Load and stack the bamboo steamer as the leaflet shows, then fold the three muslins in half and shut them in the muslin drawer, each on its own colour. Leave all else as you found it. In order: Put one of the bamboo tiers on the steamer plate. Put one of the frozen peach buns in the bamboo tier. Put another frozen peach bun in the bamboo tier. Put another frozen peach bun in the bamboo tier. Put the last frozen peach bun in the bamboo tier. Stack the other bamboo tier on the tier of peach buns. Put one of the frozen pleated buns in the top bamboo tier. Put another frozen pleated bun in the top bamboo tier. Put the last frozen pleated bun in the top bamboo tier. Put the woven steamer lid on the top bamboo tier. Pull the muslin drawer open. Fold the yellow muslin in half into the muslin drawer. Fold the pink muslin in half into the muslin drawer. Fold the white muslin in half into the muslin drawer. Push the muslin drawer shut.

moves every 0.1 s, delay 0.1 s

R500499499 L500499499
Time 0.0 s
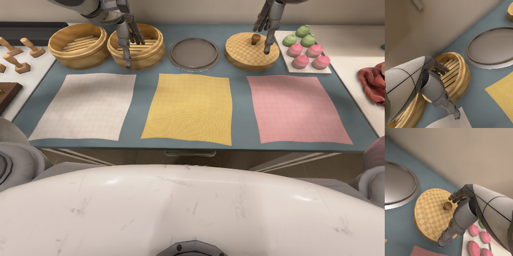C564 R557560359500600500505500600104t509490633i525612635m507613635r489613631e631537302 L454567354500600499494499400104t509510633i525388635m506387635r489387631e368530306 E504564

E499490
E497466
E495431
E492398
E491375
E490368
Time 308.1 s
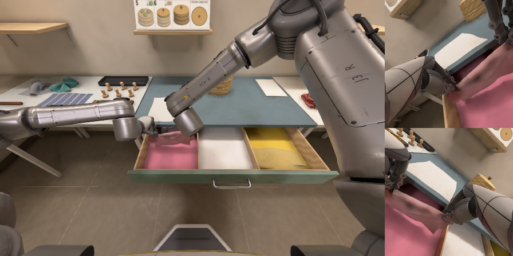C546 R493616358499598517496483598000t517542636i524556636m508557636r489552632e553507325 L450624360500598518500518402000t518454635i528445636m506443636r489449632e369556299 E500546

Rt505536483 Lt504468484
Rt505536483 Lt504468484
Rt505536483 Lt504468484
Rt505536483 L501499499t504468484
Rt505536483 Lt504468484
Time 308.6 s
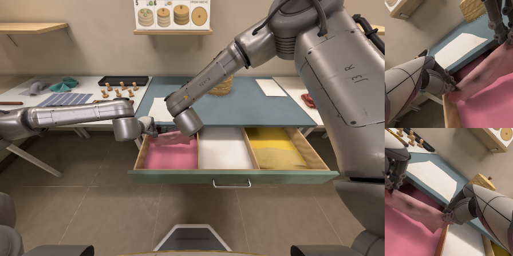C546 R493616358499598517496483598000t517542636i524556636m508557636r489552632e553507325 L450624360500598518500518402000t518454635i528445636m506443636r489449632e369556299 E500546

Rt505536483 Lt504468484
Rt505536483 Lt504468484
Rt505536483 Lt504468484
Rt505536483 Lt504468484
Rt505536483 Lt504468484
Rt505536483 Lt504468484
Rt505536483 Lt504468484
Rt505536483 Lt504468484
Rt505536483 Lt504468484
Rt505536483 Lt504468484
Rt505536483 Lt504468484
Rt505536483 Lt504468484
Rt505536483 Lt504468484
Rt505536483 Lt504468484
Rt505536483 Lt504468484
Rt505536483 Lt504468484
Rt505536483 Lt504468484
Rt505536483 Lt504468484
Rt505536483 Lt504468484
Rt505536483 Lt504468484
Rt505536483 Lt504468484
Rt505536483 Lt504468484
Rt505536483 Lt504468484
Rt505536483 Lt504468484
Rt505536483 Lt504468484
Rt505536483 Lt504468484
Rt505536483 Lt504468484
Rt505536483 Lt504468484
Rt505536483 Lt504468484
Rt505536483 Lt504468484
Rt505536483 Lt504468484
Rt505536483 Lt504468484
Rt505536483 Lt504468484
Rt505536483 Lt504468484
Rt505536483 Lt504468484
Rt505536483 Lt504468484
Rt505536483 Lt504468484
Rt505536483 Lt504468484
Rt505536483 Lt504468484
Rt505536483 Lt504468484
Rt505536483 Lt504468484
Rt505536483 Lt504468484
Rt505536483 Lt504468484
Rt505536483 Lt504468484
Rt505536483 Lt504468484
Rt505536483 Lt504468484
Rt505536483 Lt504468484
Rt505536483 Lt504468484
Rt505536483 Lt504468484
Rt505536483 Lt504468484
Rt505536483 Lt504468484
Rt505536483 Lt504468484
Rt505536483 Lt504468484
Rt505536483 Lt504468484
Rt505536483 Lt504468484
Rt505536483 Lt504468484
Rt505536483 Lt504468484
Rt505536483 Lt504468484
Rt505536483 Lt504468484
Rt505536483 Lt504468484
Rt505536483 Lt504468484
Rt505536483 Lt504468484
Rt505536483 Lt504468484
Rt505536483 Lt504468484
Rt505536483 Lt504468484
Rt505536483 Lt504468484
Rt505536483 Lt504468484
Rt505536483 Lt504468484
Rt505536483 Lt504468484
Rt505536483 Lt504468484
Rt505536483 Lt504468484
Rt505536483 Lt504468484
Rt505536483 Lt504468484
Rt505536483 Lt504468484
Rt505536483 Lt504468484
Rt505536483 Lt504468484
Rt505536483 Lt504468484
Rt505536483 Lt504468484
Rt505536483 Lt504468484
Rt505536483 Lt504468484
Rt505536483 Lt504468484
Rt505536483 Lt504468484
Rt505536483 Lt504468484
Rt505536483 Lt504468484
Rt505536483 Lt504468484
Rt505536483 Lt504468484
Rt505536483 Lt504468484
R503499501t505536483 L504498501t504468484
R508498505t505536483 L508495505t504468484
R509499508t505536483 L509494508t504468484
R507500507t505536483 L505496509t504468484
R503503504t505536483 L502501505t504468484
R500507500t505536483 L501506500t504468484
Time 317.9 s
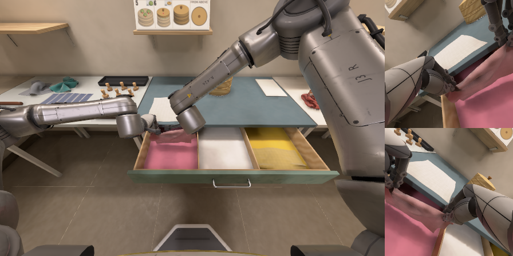C546 R495616361499598517496483598000t517542636i524556636m508557636r489552632e555508325 L452622363500598517500517402000t518454635i528445636m506443636r489449632e371556301 E500546

R500511496t505536483 L501510496t504468484
R501512494t505536483 L501511493t504468484
R501512492t505536483 L501511491t504468484
R501512491t505536483 L502509490t504468484
R501512490t505536483 L502509490t504468484
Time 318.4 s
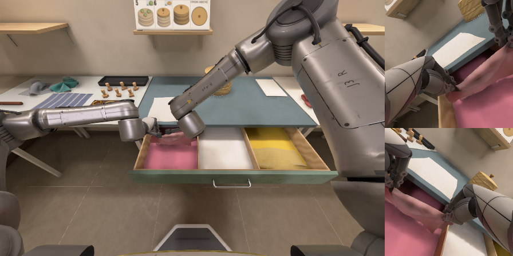C546 R495622359499598517496483598000t517542636i524556636m508557636r489552632e553512327 L452628361500598518500518402000t518454635i528445636m506443636r489449632e371560301 E500546

R501511489t505536483 L501509490499500501500t504468484
R501511489499500500500t505536483 L501509490t504468484
R500511489498500500500t505536483 L501509490498500500500t504468484
R500511489t505536483 L501509490t504468484
R500510489499500500500t505536483 L501509491498500500500t504468484
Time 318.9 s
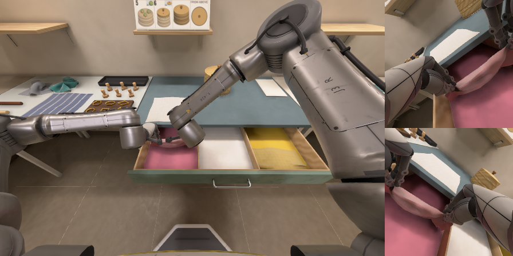C546 R495628355499599516496484599000t517542636i524556636m508557636r489552632e552516328 L453632357500599516500516401000t518454635i528445636m506443636r489449632e371562300 E500546

R501507491499500500500t505536483 L501506493t504468484
R501503495t505536483 L501502496t504468484
Rt505536483 Lt504468484
R501500499t505536483 L501499499t504468484
Rt505536483 Lt504468484
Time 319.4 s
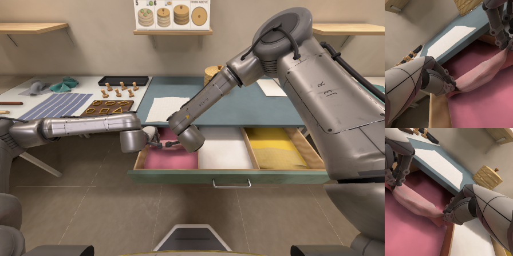C546 R495631352499599515496485599000t517542636i524556636m508557636r489552632e551519329 L453635354500599514500514401000t518454635i528445636m506443636r489449632e371564300 E500546

Rt505536483 Lt504468484
Rt505536483 Lt504468484
Rt505536483 Lt504468484
Rt505536483 Lt504468484
Rt505536483 Lt504468484
Rt505536483 Lt504468484
Rt505536483 Lt504468484
Rt505536483 Lt504468484
Rt505536483 Lt504468484
Rt505536483 Lt504468484
Rt505536483 Lt504468484
Rt505536483 Lt504468484
Rt505536483 Lt504468484
Rt505536483 Lt504468484
Rt505536483 Lt504468484
Rt505536483 Lt504468484
Rt505536483 Lt504468484
Rt505536483 Lt504468484
Rt505536483 Lt504468484
Rt505536483 Lt504468484
Rt505536483 Lt504468484
Rt505536483 Lt504468484
Rt505536483 Lt504468484
Rt505536483 Lt504468484
Rt505536483 Lt504468484
Rt505536483 Lt504468484
Rt505536483 Lt504468484
Rt505536483 Lt504468484
Rt505536483 Lt504468484
Rt505536483 Lt504468484
Rt505536483 Lt504468484
Rt505536483 Lt504468484
Rt505536483 Lt504468484
Rt505536483 Lt504468484
Rt505536483 Lt504468484
Rt505536483 Lt504468484
Rt505536483 Lt504468484
Rt505536483 Lt504468484
Rt505536483 Lt504468484
Rt505536483 Lt504468484
Rt505536483 Lt504468484
Rt505536483 Lt504468484
Rt505536483 Lt504468484
Rt505536483 Lt504468484
Rt505536483 Lt504468484
Rt505536483 Lt504468484
R501499498t505536483 Lt504468484
R501503494t505536483 L500502495t504468484
R501508489499500500500t505536483 L500506490499500500500t504468484
R501511486498500500500t505536483 L500508488498500500500t504468484
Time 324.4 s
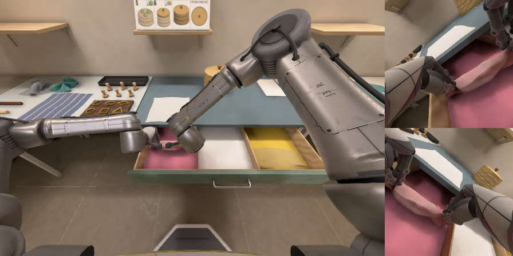C546 R495633350499599514496486599000t517542636i524556636m508557636r489552632e550520329 L452637353500599514500514401000t518454635i528445636m506443636r489449632e370565299 E500546

R501511485498500500500t505536483 L501509487498500500500t504468484
R501511485498500500500t505536483 L501509487498500500500t504468484
R501512484498500500500t505536483 L501508488498500500500t504468484
R501513484498500500500t505536483 L501508488498500500500t504468484
R501513486497500500500t505536483 L500509487498500500500t504468484
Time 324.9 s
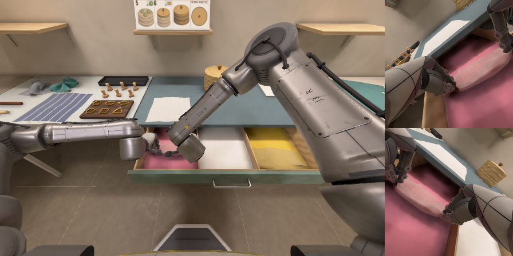C546 R495640342499599510496490599000t517542636i524556636m508557636r489552632e548526330 L452642347500599510500510401000t518454635i528445636m506443636r489449632e370568298 E500546

R501512487497500500500t505536483 L500509487497500500500t504468484
R501511487497500500500t505536483 L500508488497500500500t504468484
R501511487t505536483e495510501 L500508488497500501500t504468484
R501511488498500500500t505536483e495508501 L500509489t504468484
R501509490t505536483 L501508491499500500500t504468484
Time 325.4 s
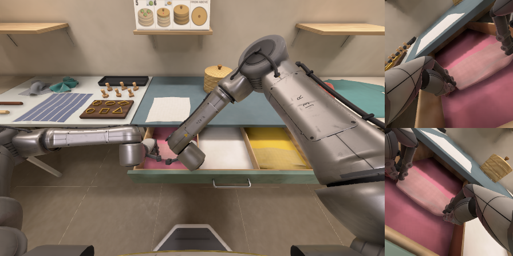C546 R495645336499600507496493600000t517542636i524556636m508557636r489552632e547530331 L452646341499600506500506400000t518454635i528445636m506443636r489449632e370569297 E500546

R500506493499500500500t505536483 L501506493499500500500t504468484
R500504496t505536483 L501503495499500500500t504468484
Rt505536483 Lt504468484
Rt505536483 Lt504468484
Rt505536483 Lt504468484
Rt505536483m498489494 Lt504468485i493517492
Rt502524489i499490495m498497497r500507501 Lt502480491i496508496m500502497r500492501
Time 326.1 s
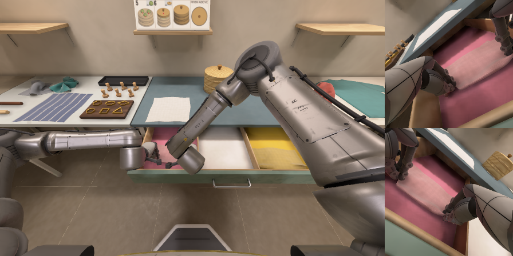C546 R495648334499600505496495600000t517542636i524556636m508557636r489552632e545533331 L452648339500600504500504400000t518454635i528445636m506443636r489449632e370571296 E500546

R501499499t498497497i501511500m499515500r499521502 Lt498507498i498488500m501485500r499478502
Rt496478500i500524501m499527500r500533501 Lt495529500i499473500m500471501r500470500
Rt495471501i500528500m499524500r500522499 Lt495529501m500475500r500478499
Rt496475500i500520499m499515499r500509498 Lt496525500i498481499r501491498
Rt498489499r500506498 Lt498510499i499492499m500496499r500492499
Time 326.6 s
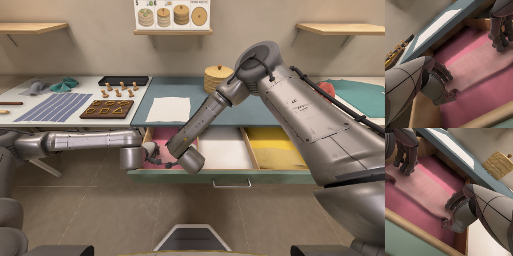C546 R495648334499600505496495600045t514521635i525582636m507583636r489582632e545533331 L452648339500600504500504400045t514479635i526419636m506416636r489419632e370571296 E500546

Rm500502500
Lt500501500m500499500
hold
Rt500501500
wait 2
R500481500 L501481499
R499463502 L500463499
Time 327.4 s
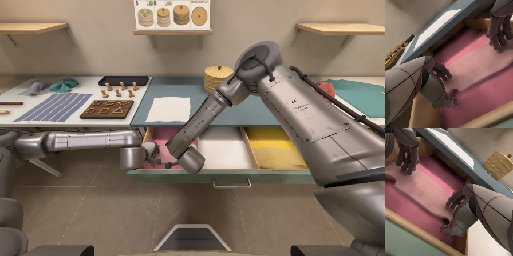C546 R495648334499600505496495600055t513515634i525586635m506587635r489587631e545531331 L452648339500600504500504400056t513485634i525413635m506413635r489413631e369570296 E500546

R500454508 L501453499
R501459512 L501457500
R501474510 L501472501
R501490504
hold
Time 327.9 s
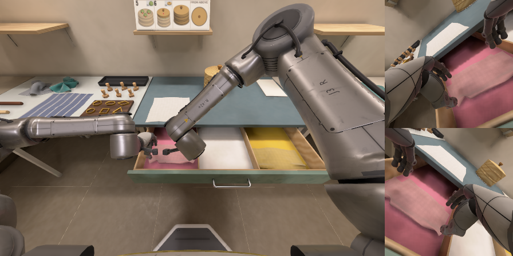C546 R495630338499600505496495600055t513515634i525587635m506587635r489587631e550517329 L452630339500600505500505400056t513485634i525413635m506413635r489413631e368560297 E500546

hold
R501499499 L502499502t500498500i500502500m500502500r500502500
L503499506t501494500i500505500m500505500r500505500
L503499512499500501500t501491500i500508500m500508500r500508500
L503500517498500501500t502489500i500510500m500510500r500510500
